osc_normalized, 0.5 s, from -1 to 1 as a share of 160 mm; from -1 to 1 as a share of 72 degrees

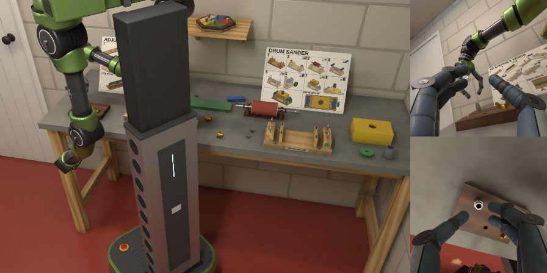R 613 32 96, -3 -7 -100, -36 -93 8, 28, tips 0 -23 146, 12 22 147, -12 22 147. L 390 107 91, 58 -47 66, -32 -88 -35, 30, tips 0 24 145, 12 -23 147, -12 -23 147. Base. Camera -1166 622 1102, 63 -50 -59, -62 -78 -1

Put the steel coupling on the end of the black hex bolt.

[-0.005, 0.000, -0.188, 0.005, -0.002, 0.010, 0.56, 0.000, 0.000, 0.000, 0.000, 0.000, 0.000, 0.000, 0.000, 0.000, 0.000, 0.000, 0.000, 0.000, 0.000, 0.000, 0.52, 0.000, 0.000, 0.000, 0.000, 0.000, 0.000, 0.000, 0.000, 0.000, 0.000, 0.000, 0.000]
